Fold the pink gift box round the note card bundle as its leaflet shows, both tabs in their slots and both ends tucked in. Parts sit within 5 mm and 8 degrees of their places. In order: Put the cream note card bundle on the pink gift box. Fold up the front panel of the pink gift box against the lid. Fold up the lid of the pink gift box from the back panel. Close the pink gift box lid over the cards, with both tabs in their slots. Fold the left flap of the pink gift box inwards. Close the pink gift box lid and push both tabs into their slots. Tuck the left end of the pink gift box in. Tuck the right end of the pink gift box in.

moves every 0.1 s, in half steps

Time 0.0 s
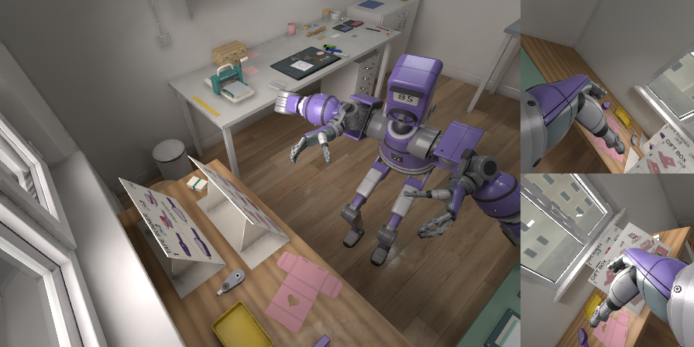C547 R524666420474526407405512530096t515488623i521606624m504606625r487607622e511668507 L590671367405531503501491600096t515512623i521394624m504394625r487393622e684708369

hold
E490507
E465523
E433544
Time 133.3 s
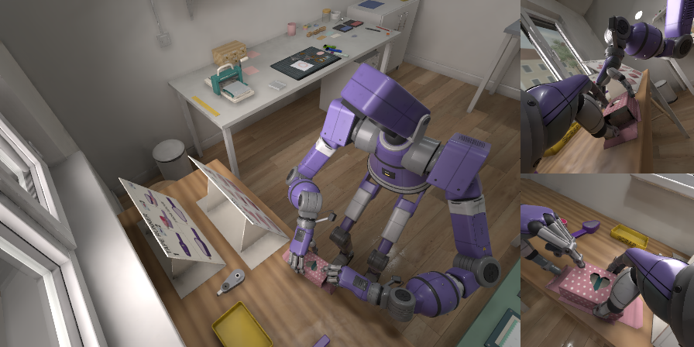C547 R519741367521596480436498423071t516503624i521590626m505590625r487589622e519735460 L536739352442573535563568462034t515487625i516420625m506456574r490460566e646725349

L503522499510500516500
L501514498507500510500
L501504498502498505500t500501499
L503490497501484503500
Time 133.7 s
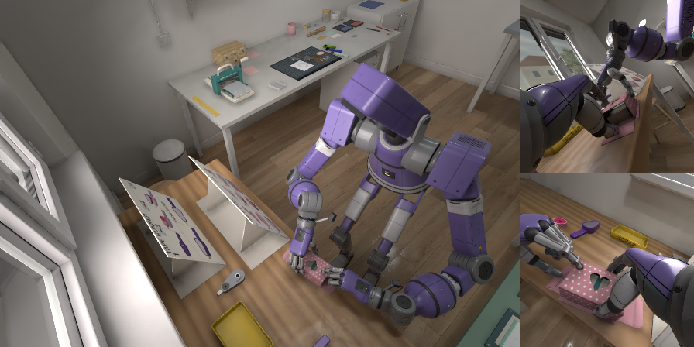C547 R519741367521596480436498423071t516503624i521590626m505590625r488589622e519735460 L536740352436568536559573466031t516484625i516420625m506456574r490460566e645729353

L508476493503470503500t499502499
L517474481502464505500t499502500
L523482478502466505500
L516490485501480503500t500501500
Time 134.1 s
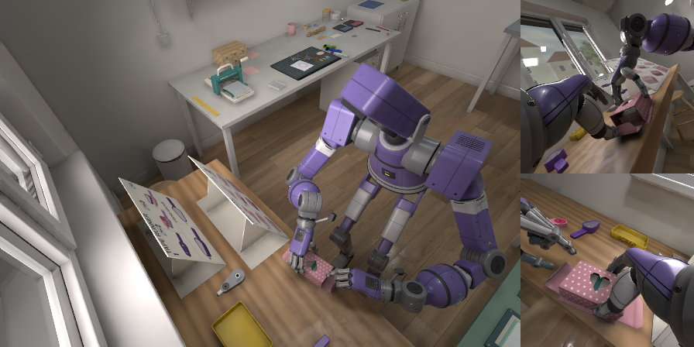C547 R519741367521596480436498423071t516503624i521590626m505590625r488590622e519735460 L540736347427566521563575482034t515487624i516420625m506456574r490460566e656729357

hold
hold
R500502500
hold
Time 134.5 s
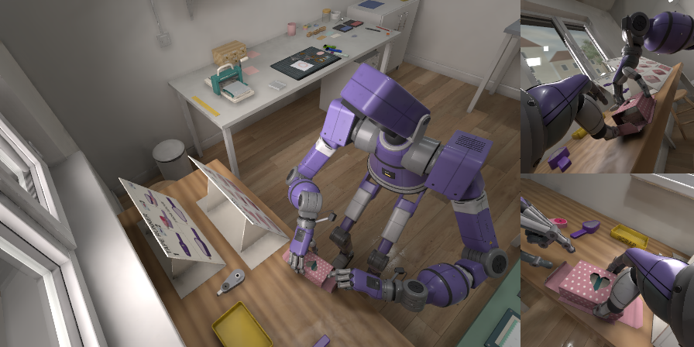C547 R519741367521596480436498423071t516503624i521590626m505590625r488590622e519735460 L540736347427566520563575483034t515487624i516420625m506456574r490460566e657729357

hold
hold
L521508497499484502500t500494500i499505500e536496517
L541516492501468503500t500489500i499511500e565494536
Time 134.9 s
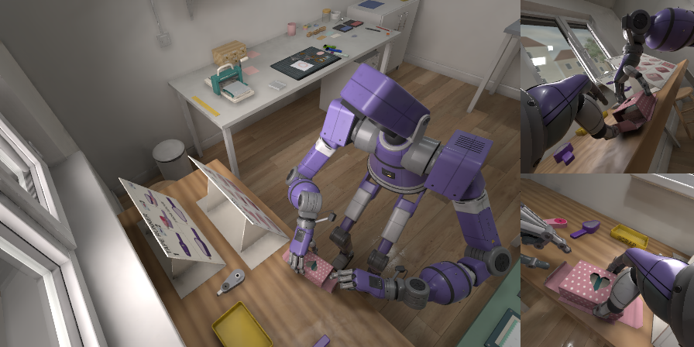C547 R519741367522596480436498423071t516503624i521590626m505590625r488590622e519735460 L543737346425565514564576488030t515484624i515422625m506456574r490460566e660728359

L536520492501462503500t500488500i499512500e560496538
L520524494499464502500t500490500i500513500e540496527
L509526495500472500500t500491500i501512500
L503524499500484500500t500491500i501506500
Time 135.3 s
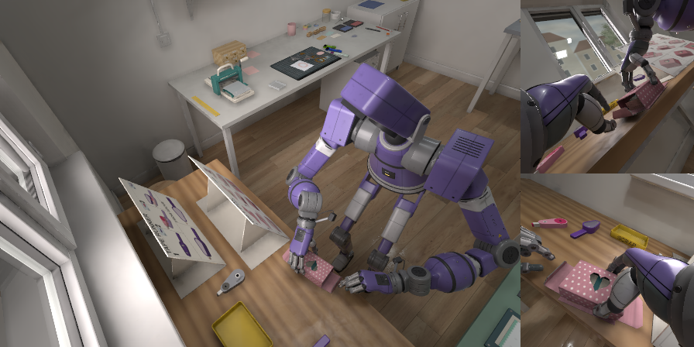C547 R519741367521596480436498423071t516503624i521590626m505590625r488590622e519735460 L547742344424564496564576503010t515472624i515437626m506456574r490460566e670727364

L497518503500492500500t500497500
L493514506t501497499i501507498m500500499r500500499
L490510507t500500501i500503500m500500501r500499500
L490508508t501500500i500501500m500500501
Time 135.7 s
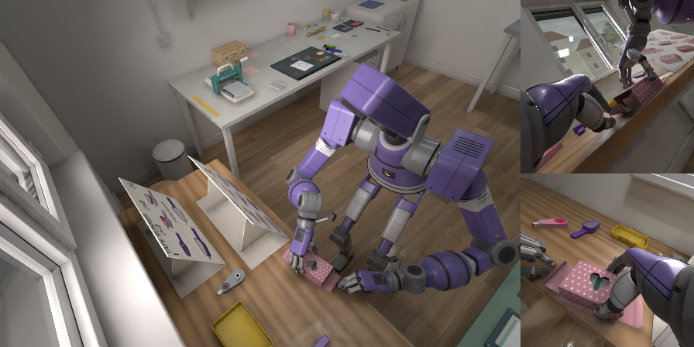C547 R519741367521596480436498423071t516503624i521590626m505590625r488590622e519735460 L546744345424564495564577505004t515468624i516442625m506456574r490460566e669729366

L490504508t500495499i500504499m500500499r500500499
L491504509t500499500i499500500m500500499r500501500
L489500510t500495499i500504499r500500499
L486498511t500492498i501507498m500500497r500500497e494484471
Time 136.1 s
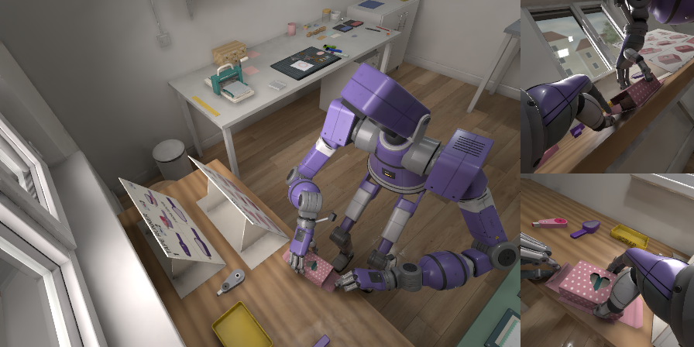C547 R519741367521596480436498423071t516503624i521590626m505590625r488590622e519735460 L543745348424564495564577505000t515465624i516444625m506456573r490460565e668728364

L485494513499502502500t500500501i500497501m500500501r500500501e495466449
L491494509t500503501e494450436
L493496506501500498500i499493502m500500502r500500502e494456447
L490494507i499495501e489470462
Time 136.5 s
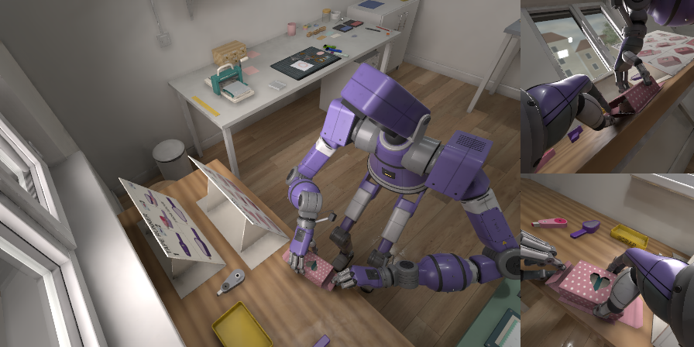C547 R519741367521596480436498423071t515503624i521590626m505590625r488590622e519735460 L541744349424564495564577505002t515466624i516440626m506456574r490460566e667719352

L490494508
L490492508
L490492508
L490494508500498500500i500500499
